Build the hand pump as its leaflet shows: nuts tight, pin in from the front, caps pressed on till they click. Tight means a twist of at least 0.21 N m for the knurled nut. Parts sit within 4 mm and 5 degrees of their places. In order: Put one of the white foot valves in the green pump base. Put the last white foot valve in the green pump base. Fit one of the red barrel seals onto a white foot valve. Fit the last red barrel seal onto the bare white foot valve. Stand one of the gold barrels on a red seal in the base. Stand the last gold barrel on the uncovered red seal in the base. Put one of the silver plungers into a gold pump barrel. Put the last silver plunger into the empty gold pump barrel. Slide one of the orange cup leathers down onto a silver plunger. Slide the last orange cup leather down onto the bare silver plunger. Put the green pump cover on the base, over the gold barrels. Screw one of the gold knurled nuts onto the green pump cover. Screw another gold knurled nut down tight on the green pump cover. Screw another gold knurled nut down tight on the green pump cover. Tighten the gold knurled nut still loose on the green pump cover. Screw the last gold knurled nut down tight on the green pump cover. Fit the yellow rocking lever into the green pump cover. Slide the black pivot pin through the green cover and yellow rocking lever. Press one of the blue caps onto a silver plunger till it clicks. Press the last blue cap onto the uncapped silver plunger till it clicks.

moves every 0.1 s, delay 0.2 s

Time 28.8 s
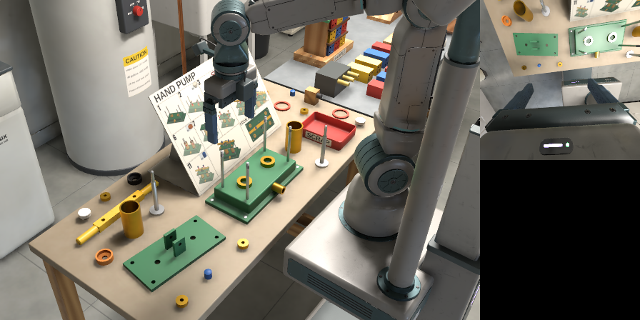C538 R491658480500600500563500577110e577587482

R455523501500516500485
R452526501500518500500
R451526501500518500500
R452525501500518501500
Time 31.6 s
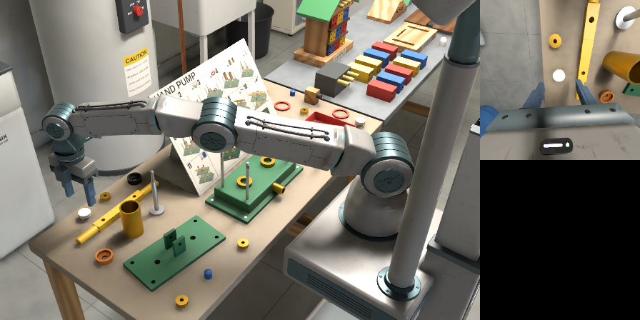C538 R396725499500600499587500451062e483661488

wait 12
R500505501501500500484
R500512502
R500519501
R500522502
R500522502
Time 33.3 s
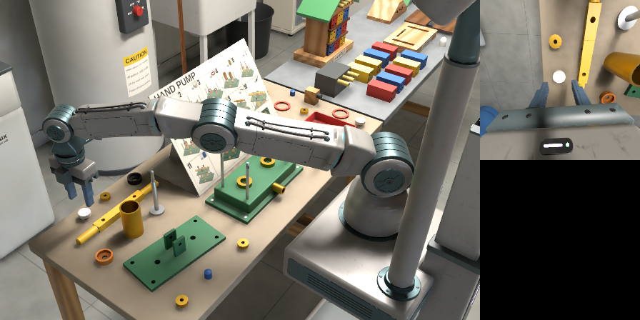C538 R396730500500600500587500451046e482662487

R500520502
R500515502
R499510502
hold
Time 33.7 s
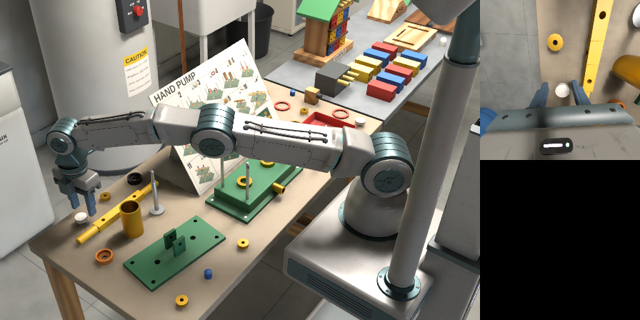C538 R395738501500600500587500451046e482666488

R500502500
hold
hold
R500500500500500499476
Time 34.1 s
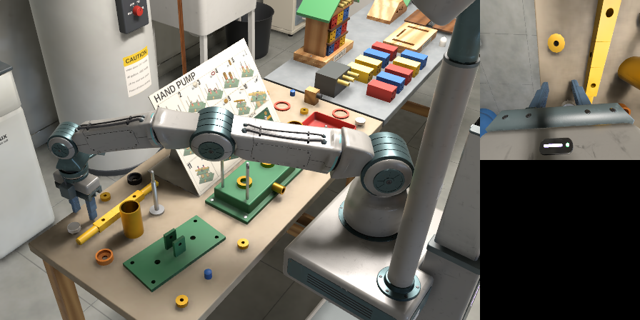C538 R395739501500600500587500451046e481667488

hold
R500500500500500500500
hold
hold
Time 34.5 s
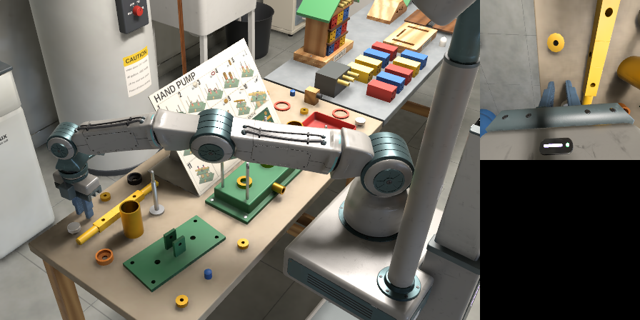C538 R395739501501600500587499451022e481668488

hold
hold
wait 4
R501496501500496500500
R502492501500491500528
